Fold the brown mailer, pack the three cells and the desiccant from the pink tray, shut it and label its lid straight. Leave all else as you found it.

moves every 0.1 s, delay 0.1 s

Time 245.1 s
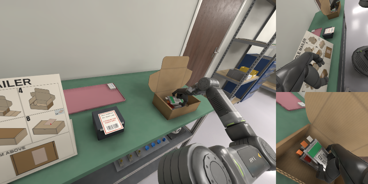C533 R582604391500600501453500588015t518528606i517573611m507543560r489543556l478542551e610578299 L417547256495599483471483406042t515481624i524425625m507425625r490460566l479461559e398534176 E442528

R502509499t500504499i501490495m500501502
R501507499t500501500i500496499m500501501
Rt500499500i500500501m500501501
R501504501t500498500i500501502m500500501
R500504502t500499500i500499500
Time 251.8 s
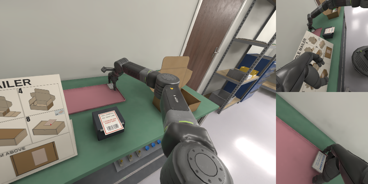C533 R470608427500600500446500584059t515497624i515598625m507543574r490540566l479539559e541555352 L418548256496598483471483406042t515481624i524425625m507425625r490460566l479461559e399534176 E442528

R503504496
R502504496i500496500
R502503497
Ri500494501
Ri501492502
Rt501505500i501493502
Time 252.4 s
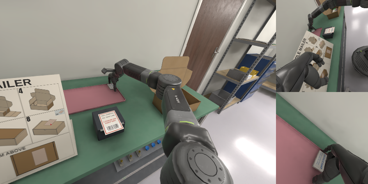C533 R471608426499600501446498584059t515498625i515601624m507543574r490540566l479539559e543556353 L417548256496598483471483406042t515481624i524425625m507425625r490460566l479461559e399534176 E442528

Rt500504500i500494502
Rt500504500
Rt500504499i500495501
Rt500504497i501496501
Rt500505495
Rt500504493
Rt500503494i500496501
Rt500505492
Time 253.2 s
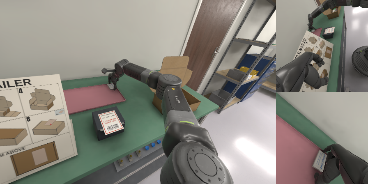C533 R471608426499600501446498584051t515507621i515601624m507543574r490540566l479539559e543556353 L417548256496598483471483406042t515481624i524425625m507425625r490460566l479461559e398534176 E442528

Rt500506491
Rt500506491
Rt501506494
Rt501508497
Rt501504499
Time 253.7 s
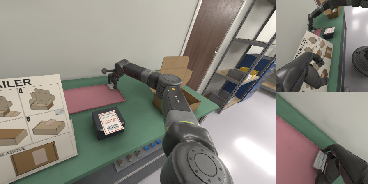C533 R471608426499600501446498584041t516516607i515601624m507543574r490540566l479539559e543556353 L417548256496598483471483406042t515481624i524425625m507425625r490460566l479461559e398534176 E442528

Rt500504500
Rt500503500
Rt500502500
hold
hold
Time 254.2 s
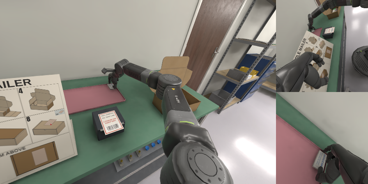C533 R471608426499600501446498584035t517522606i515601624m507543574r490540566l479539559e543556353 L418548256496598483471483406042t515481624i524425625m507425625r490460566l479461559e398534176 E442528

Rt500496500i501494501
Rt500499499i501490502m500500499r500500499l500500499
Rt500502499i501485503m500500497r500500497l500500498
Rt500506499i500480503l500500497
Rm500500497r500500497
Ri501484502m500500497r499500497l501500497
Rm500500497
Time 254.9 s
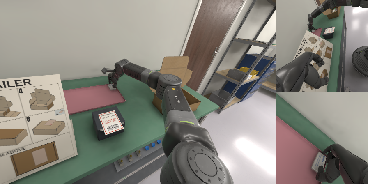C533 R470608426498600502446498584028t516525605i514593626m507543571r491540563l479539557e543556353 L418548256496598483471483406042t515481624i524425625m507425625r490460566l479461559e398534176 E442528

Rm500500497r500500497l501501498
Rm500500497r500501497l500500498
Rm500500497l500500498
Rm500500497r500501497l500500498
Rm500500497l500501498
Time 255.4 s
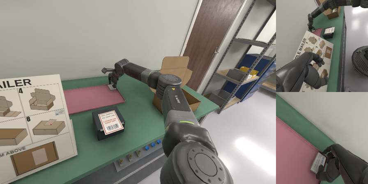C533 R470608426498600502446498584025t516526605i515591627m507544566r490541559l479540553e543556353 L417548256496598483471483406042t515481624i524425625m507425625r490460566l479461559e398534176 E442528

Rm500501498r500501498
Rm500501498l500501499
Rm500501499r499501499l500501500
Rr499502499l500501500
hold
Rr500501500
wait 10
Rt500502499i501488500
hold
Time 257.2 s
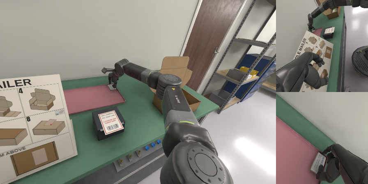C533 R470608426498600502446498584026t516527605i515591627m507545563r490543556l478542551e543556353 L418548256496598483471483406042t515481624i524425625m507425625r490460566l479461559e399534176 E442528

hold
R502504497t501502500i501490500
R502501497t501502500i501490500
R502495497t501502500
R503488496t500502500i501491500
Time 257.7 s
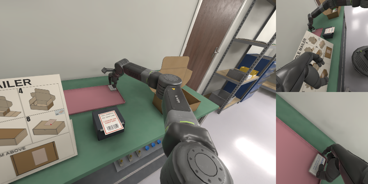C533 R471608426499600501446498584019t517530604i515583626m507545563r490543556l478542551e543556353 L418548256496598483471483406042t515481624i524425625m507425625r490460566l479461559e399534176 E442528

R502485496t500502500i501494499
R501487497
hold
Rt500494502i499513497m500499512r500497510l501497508
Rt500499502i499510492
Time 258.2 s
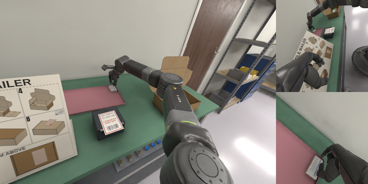C533 R471604425500600500446500584013t517532604i516576625m507545563r490543556l478542551e544554352 L418548256495598483471483406042t515481624i524425625m507425625r490460566l479461559e399534176 E442528

Ri499507492
Ri499499492
Ri500497492
Rt500499500i500496493
Rt500497500i501496493
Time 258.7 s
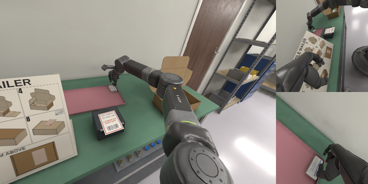C533 R471604425500600500446500584017t517531606i515581612m507544575r490540566l479539559e544554352 L418548256496598483471483406042t515481624i524425625m507425625r490460566l479461559e399534176 E442528

Rt500496500i501495496
Rt499492500i501495498
Ri500495500
Ri501495500
Ri501495500
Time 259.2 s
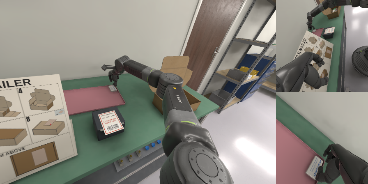C533 R471604425500600500446500584021t516523606i516574608m507544575r490540566l479539559e544554352 L418548256496598483471483406042t515481624i524425625m507425625r490460566l479461559e399534176 E442528

Ri500495500
Ri500495500
Ri500495500
Ri500495500
Ri500495500
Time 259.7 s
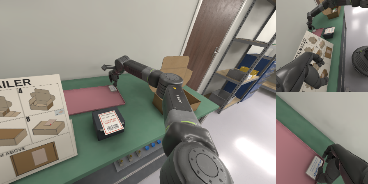C533 R471604425500600500446500584018t516522606i517567608m507544575r490540566l479539559e544554352 L418548256496598483471483406042t515481624i524425625m507425625r490460566l479461559e399534176 E442528

Ri500495500
Ri500495500
Ri500495500
Ri500495500
Ri501495500
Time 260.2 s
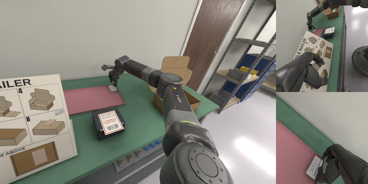C533 R471604425500600500446500584015t516522606i518559608m507544575r490540566l479539559e544554352 L418548256496598483471483406042t515481624i524425625m507425625r490460566l479461559e399534176 E442528

Ri501495500
Ri501495500
Rt500502500i500499499m500500499
Rt501506499i501497498m500500497r500500498l500501499
Rt501505500i500498500m499500500r500500501l500500501
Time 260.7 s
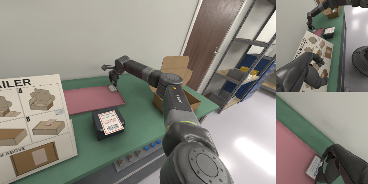C533 R471604425500600500446500584010t516523606i519553607m507544574r490540566l479539559e544554352 L418548256496598483471483406042t515481624i524425625m507425625r490460566l479461559e399534176 E442528

Rt501505500r500500501l500500501
Rt500505500r500500501
Rt500505500
Rt500505500
Rt500505500
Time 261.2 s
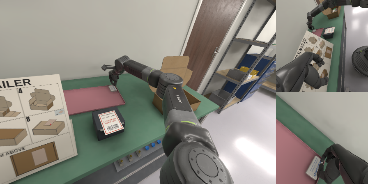C533 R471604425500600500446500584001t517532606i519551608m506544574r490540566l478539560e544554352 L418548256496598483471483406042t515481624i524425625m507425625r490460566l479461559e399534176 E442528

Rt500499500i498511500
R501496499t500492500i498517500
R500495497500503500500t500499500i499508500
R500496494500507500500t500496500i499506500e502496499
R501499491500508500500t500497500i500503500e504495499
